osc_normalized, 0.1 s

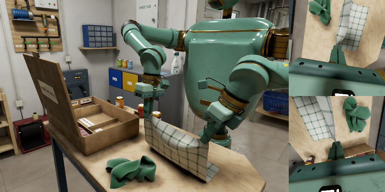R 479 -57 164, 11 0 -99, 99 0 11, 2. L 480 185 169, 9 -38 -92, -99 1 -11, 2. Base. Camera 928 405 438, -65 -70 -30, -73 68 1

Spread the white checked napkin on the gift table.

[0.041, 0.004, -0.037, -0.006, -0.012, -0.001, 0.99, 0.041, 0.006, -0.036, 0.009, -0.011, 0.002, 1.00, 0.000, 0.000, 0.000]
